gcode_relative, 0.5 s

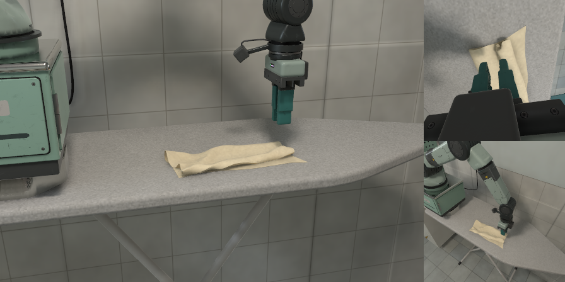R 527 0 960, 0 0 -100, 1 -100 0, 16. Camera 182 -850 1248, 21 91 -35, 97 -23 -1

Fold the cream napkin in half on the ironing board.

G91 G1 X6.2 Y30.9 Z-49.4 A-0.6 B-0.2 C0.0 S36.0
